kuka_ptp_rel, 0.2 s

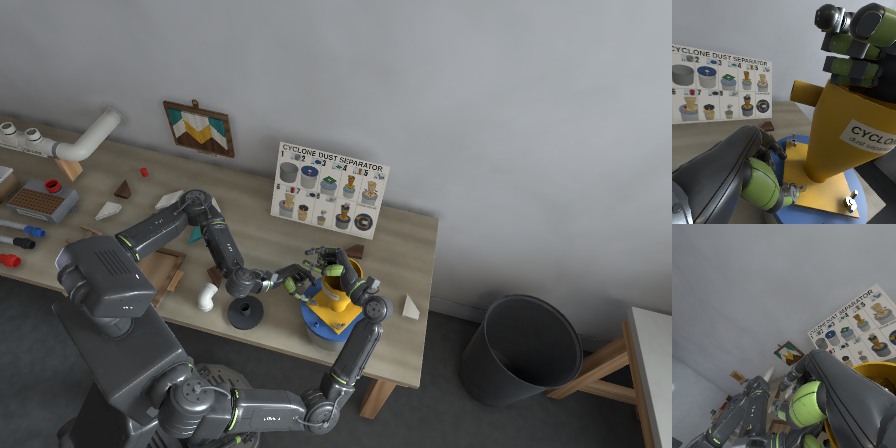R joints 54 34 -20 84 128 -78 34, 466 -124 397, -61 79 -3, 79 61 5, 5, tips 15 32 125, 15 61 126, 6 43 74, -9 40 66, -19 39 59. L joints 85 11 -92 114 26 -85 151, 470 -128 216, 34 -69 -64, -89 -45 0, 24, tips 15 -20 125, 15 -74 126, 7 -43 74, -10 -40 66, -22 -39 60. Torso joints 402. Base. Camera 71 -547 1314, 46 40 -80, 73 -68 7

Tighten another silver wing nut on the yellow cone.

R: PTP_REL {A1 -0.29, A2 0.00, A3 0.03, A4 0.11, A5 -0.03, A6 0.04, A7 -0.17}
R: GRIP(4.7)
R: SET_little({little_x -1.0, little_y 0.3, little_z 0.0})
L: GRIP(23.8)
